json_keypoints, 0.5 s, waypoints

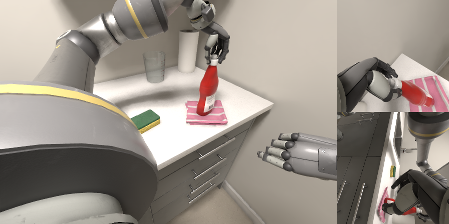R 520 109 109, 39 58 -71, -78 62 9, 25, tips 12 13 104, 13 65 105, 6 36 62, -8 34 55, -18 33 50. L 607 391 213, 3 1 -100, -98 18 -3, 26, tips 12 -19 104, 20 -56 106, 3 -60 107, -11 -51 102, -23 -53 92. Camera 242 74 359, 41 68 -61, 86 -52 0
{"right": {"points": [472.6, 38.8, 194.1, 537.2, 94.7, 106.8, 501.9, 123.0, 110.7], "thumb": [12.4, 12.9, 104.4], "index": [12.6, 65.3, 105.4], "middle": [5.6, 36.5, 62.4], "ring": [-8.2, 33.7, 55.4], "little": [-18.1, 32.8, 50.0]}, "left": {"points": [603.1, 390.6, 332.7, 584.5, 395.2, 212.1, 629.8, 387.1, 213.5], "thumb": [12.4, -19.2, 103.9], "index": [19.9, -56.2, 105.7], "middle": [3.3, -59.7, 106.7], "ring": [-10.7, -51.1, 102.0], "little": [-22.8, -52.9, 91.7]}}

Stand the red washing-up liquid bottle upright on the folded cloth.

{"right": {"points": [472.3, 38.7, 194.2, 536.8, 94.8, 107.0, 501.8, 122.9, 110.8], "thumb": [12.3, 13.2, 104.4], "middle": [5.6, 36.5, 62.5], "ring": [-8.7, 33.3, 55.4], "little": [-18.0, 32.4, 50.0]}, "left": {"points": [602.8, 390.9, 332.9, 569.8, 398.1, 211.7, 643.7, 384.9, 214.1], "thumb": [12.4, -4.6, 104.2], "index": [18.1, -74.7, 105.2], "middle": [3.3, -75.9, 105.4], "ring": [-10.8, -74.9, 102.2], "little": [-22.8, -75.8, 91.9]}}
